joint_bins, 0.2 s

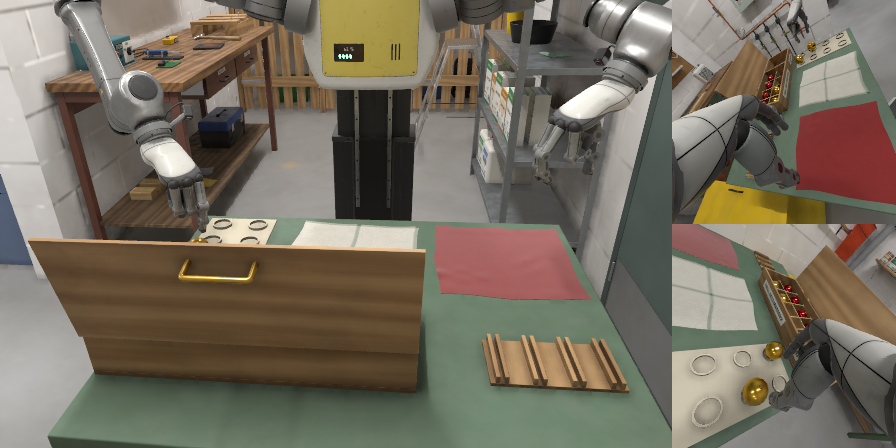R joints 93 82 -136 116 -12 -1 97, 530 -300 110, 0 1 -100, 70 72 1, 39, tips 12 13 134, 16 89 135, 7 47 80, -11 44 71. L joints 61 98 -70 128 110 -39 -28, 502 346 202, 0 0 -100, -46 89 -1, 68, tips 12 -9 134, 26 -93 136, 7 -93 135, -11 -44 71. Torso joints 783. Base. Camera 1345 71 539, -88 -12 -47, -11 99 -3

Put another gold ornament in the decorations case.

107 131 141 127 123 124 121 98 128 128 128 128 129 128 128 128 128 128 128 128 128 128 128 128 128 128 128 168 128 128 128 128 128 128 128 128 128 128 128 128 128 128 128 128
